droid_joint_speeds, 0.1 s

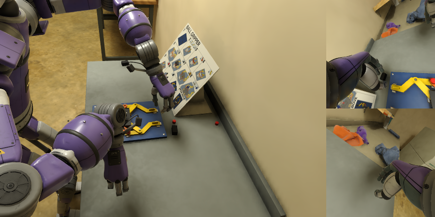R joints 72 72 -74 130 48 -113 144, 341 -361 929, 0 0 -100, 2 -100 0, 28, tips 15 25 124, 24 68 125, 6 69 125, -10 40 66. L joints 119 16 -115 91 79 -32 30, 516 -85 971, 0 0 -100, -58 81 0, 27, tips 15 -26 124, 24 -67 125, 7 -68 125, -10 -41 66. Torso joints 475. Base. Camera 343 -684 1575, 21 68 -70, 97 -20 10

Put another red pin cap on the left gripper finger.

[0.00, 0.00, 0.00, 0.00, 0.00, 0.00, 0.00, 0.70, 0.000, 0.000, 0.000, 0.000, 0.000, 0.000, 0.000, 0.000, 0.000, 0.000, 0.000, 0.000, -0.07, -0.05, 0.00, -0.20, -0.18, -0.07, 0.34, 0.72, 0.000, 0.000, 0.000, 0.000, 0.000, 0.000, 0.000, 0.000, 0.000, 0.000, 0.000, 0.000, 0.000, 0.000, 0.000, 0.00]
